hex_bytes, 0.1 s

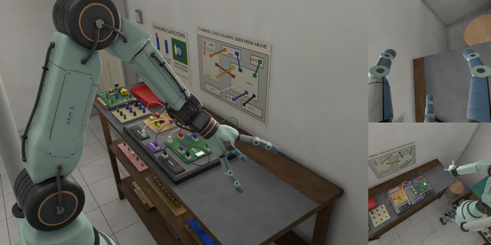R 149 548 705, 71 69 -18, -67 73 16, 142, tips 0 -82 147, 71 41 146, -71 41 147. Base. Camera 758, -4 49 87, 100 8 0

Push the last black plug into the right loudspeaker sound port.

done
